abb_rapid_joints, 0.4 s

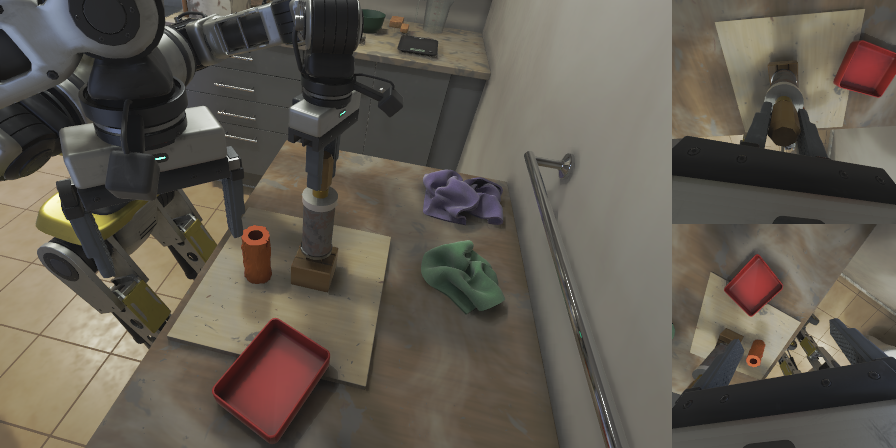R joints 141 60 -111 96 -63 110 78, 386 -329 297, 0 0 -100, -67 -74 0, 110. L joints 112 -6 -87 57 -72 101 -127, 456 -80 237, 0 0 -100, -22 -98 0, 31. Torso joints 380. Base. Camera 594 -552 572, -17 73 -66, 95 29 8
T_ROB_R: MoveAbsJ [140.7,60.4,-111.4,96.1,-63.1,110.4,78.2], vmax, fine, tool0;
T_ROB_R: g_MoveTo 110.0;
T_ROB_L: MoveAbsJ [111.6,-6.4,-87.5,56.9,-71.8,101.3,-127.0], vmax, fine, tool0;
T_ROB_L: g_MoveTo 30.9;
Set_torso [380.0];
Set_base [0.0,0.0,0.0];

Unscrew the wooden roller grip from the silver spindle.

T_ROB_R: MoveAbsJ [140.8,60.3,-111.3,95.9,-63.1,110.5,78.1], vmax, fine, tool0;
T_ROB_L: MoveAbsJ [113.8,-6.5,-91.2,56.6,-67.8,99.4,-77.9], vmax, fine, tool0;
T_ROB_L: g_MoveTo 21.9;
Set_base [-0.2,0.0,0.0];
